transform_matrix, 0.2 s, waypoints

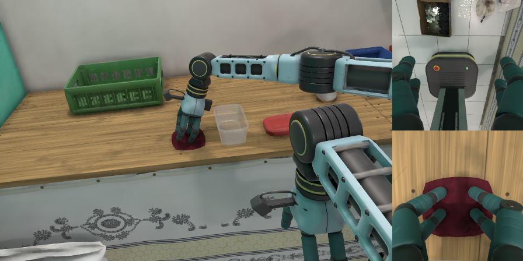R 592 -594 23, 34 2 -94, 4 -100 0, 29, tips 19 -23 131, 19 22 131, -19 27 132, -19 -26 132. L 409 -46 120, 0 0 -100, 0 -100 0, 112, tips 19 66 131, 19 -66 131, -19 -66 131, -19 66 131. Camera 571 305 581, -1 -85 -52, -99 7 -9
right matrix: 0.938 0.042 0.343 0.592 0.038 -0.999 0.019 -0.594 0.344 -0.005 -0.939 0.023; gripper: 0.029; thumb: 0.019 -0.023 0.131; index: 0.019 0.022 0.131; middle: -0.019 0.027 0.132; ring: -0.019 -0.026 0.132
left matrix: 1.000 0.000 -0.002 0.409 0.000 -1.000 0.003 -0.046 -0.002 -0.003 -1.000 0.120; gripper: 0.112; thumb: 0.019 0.066 0.131; index: 0.019 -0.066 0.131; middle: -0.019 -0.066 0.131; ring: -0.019 0.066 0.131

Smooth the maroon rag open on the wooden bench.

right matrix: 0.934 0.043 0.353 0.592 0.039 -0.999 0.017 -0.594 0.354 -0.002 -0.935 0.028; gripper: 0.041; thumb: 0.019 -0.030 0.131; index: 0.019 0.029 0.131; middle: -0.019 0.035 0.132; ring: -0.019 -0.030 0.132
left matrix: 1.000 0.001 -0.001 0.409 0.001 -1.000 0.002 -0.046 -0.001 -0.002 -1.000 0.120
